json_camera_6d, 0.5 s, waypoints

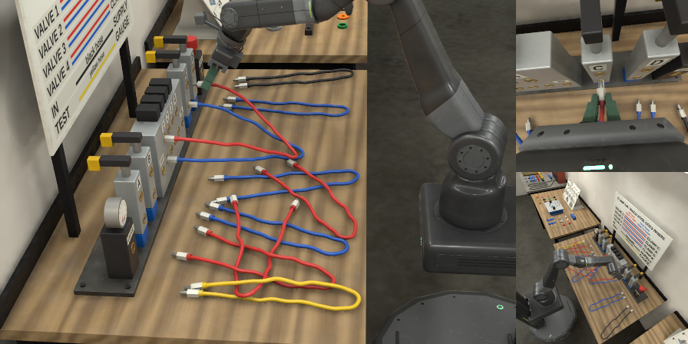R -127 -223 1997, -45 71 53, 12 -54 83, 13. Base. Camera 1025, -5 -84 -54
{"arm": {"position": [-0.127, -0.223, 1.997], "rotation": [-0.884, -0.440, -0.160, 0.121, -0.544, 0.831], "gripper": 0.013}, "base": [0.000, 0.000, 0.000]}

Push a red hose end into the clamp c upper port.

{"arm": {"position": [-0.142, -0.221, 2.000], "rotation": [-0.881, -0.441, -0.170, 0.112, -0.543, 0.832], "gripper": 0.000}, "base": [0.000, 0.000, 0.000]}
